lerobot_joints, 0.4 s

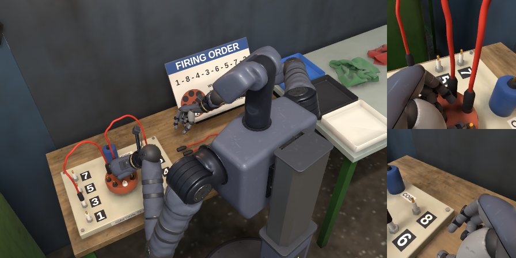R joints 69 48 -90 118 40 -38 91, 490 -29 131, -9 60 -79, 99 16 1, 17, tips 16 25 124, 15 69 125, 6 44 74, -10 40 64, -21 39 59. L joints 5 22 -18 131 -19 -98 100, 491 262 124, 57 -18 -81, -31 -95 -1, 16, tips 15 -25 124, 15 -69 126, 6 -43 73, -10 -40 64, -22 -39 59. Torso joints 681. Base. Camera -459 571 1218, 59 -41 -70, -62 -78 -6
{"right_j1.pos": 68.6, "right_j2.pos": 48.2, "right_j3.pos": -90.5, "right_j4.pos": 117.7, "right_j5.pos": 39.7, "right_j6.pos": -37.5, "right_j7.pos": 91.1, "right_grip.pos": 17, "right_thumb_x.pos": 15.5, "right_thumb_y.pos": 25.0, "right_thumb_z.pos": 123.8, "right_index_x.pos": 15.1, "right_index_y.pos": 69.5, "right_index_z.pos": 125.2, "right_middle_x.pos": 6.3, "right_middle_y.pos": 43.5, "right_middle_z.pos": 73.6, "right_ring_x.pos": -9.9, "right_ring_y.pos": 40.1, "right_ring_z.pos": 63.7, "right_little_x.pos": -21.1, "right_little_y.pos": 38.9, "right_little_z.pos": 59.2, "left_j1.pos": 4.9, "left_j2.pos": 21.6, "left_j3.pos": -17.9, "left_j4.pos": 131.0, "left_j5.pos": -18.8, "left_j6.pos": -98.3, "left_j7.pos": 100.0, "left_grip.pos": 17, "left_thumb_x.pos": 15.1, "left_thumb_y.pos": -24.9, "left_thumb_z.pos": 124.0, "left_index_x.pos": 15.1, "left_index_y.pos": -69.0, "left_index_z.pos": 125.8, "left_middle_x.pos": 6.2, "left_middle_y.pos": -42.5, "left_middle_z.pos": 73.1, "left_ring_x.pos": -10.0, "left_ring_y.pos": -39.7, "left_ring_z.pos": 64.4, "left_little_x.pos": -21.6, "left_little_y.pos": -39.3, "left_little_z.pos": 59.3, "t1.pos": 680.7, "forward.pos": 0.0, "left.pos": 0.0, "turn_left.pos": 0.0}

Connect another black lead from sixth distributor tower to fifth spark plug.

{"right_j1.pos": 71.5, "right_j2.pos": 57.7, "right_j3.pos": -91.5, "right_j4.pos": 124.6, "right_j5.pos": 40.5, "right_j6.pos": -46.6, "right_j7.pos": 87.3, "right_grip.pos": 17, "right_thumb_x.pos": 15.4, "right_thumb_y.pos": 24.9, "right_thumb_z.pos": 123.8, "right_index_x.pos": 15.0, "right_index_y.pos": 69.4, "right_index_z.pos": 125.7, "right_middle_x.pos": 6.1, "right_middle_y.pos": 43.9, "right_middle_z.pos": 74.2, "right_ring_x.pos": -9.9, "right_ring_y.pos": 40.0, "right_ring_z.pos": 66.3, "right_little_x.pos": -20.7, "right_little_y.pos": 39.2, "right_little_z.pos": 59.8, "left_j1.pos": 9.3, "left_j2.pos": 26.5, "left_j3.pos": -15.9, "left_j4.pos": 132.7, "left_j5.pos": -3.7, "left_j6.pos": -102.4, "left_j7.pos": 85.8, "left_grip.pos": 17, "left_thumb_x.pos": 14.8, "left_thumb_y.pos": -24.6, "left_thumb_z.pos": 124.0, "left_index_x.pos": 15.0, "left_index_y.pos": -68.5, "left_index_z.pos": 125.8, "left_middle_x.pos": 6.2, "left_middle_y.pos": -43.9, "left_middle_z.pos": 74.7, "left_ring_x.pos": -10.0, "left_ring_y.pos": -39.7, "left_ring_z.pos": 66.4, "left_little_x.pos": -21.5, "left_little_y.pos": -39.3, "left_little_z.pos": 59.8, "t1.pos": 680.6, "forward.pos": 0.0, "left.pos": 0.0, "turn_left.pos": 0.0}
